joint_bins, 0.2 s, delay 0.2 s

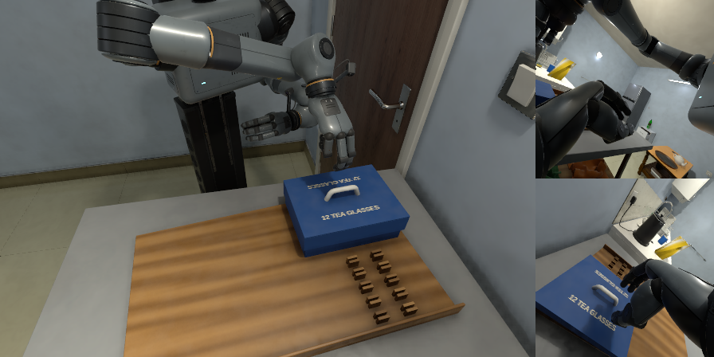R joints 106 37 -96 113 67 -83 119, 539 57 199, 3 -1 -100, 96 -29 3, 50, tips 17 14 124, 27 80 125, 6 80 125, -13 40 67. L joints -36 15 -14 141 103 -70 -18, 244 -10 149, -42 -89 -15, -76 44 -47, 15, tips 17 -31 123, 25 -63 124, 6 -63 124, -14 -63 121. Torso joints 685. Camera 916 -343 627, -64 37 -68, 54 84 -5

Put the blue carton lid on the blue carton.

128 128 128 128 128 128 128 133 128 128 128 128 128 128 128 128 128 128 128 128 128 128 128 128 128 128 128 41 128 128 128 128 128 128 128 128 128 128 128 128 128
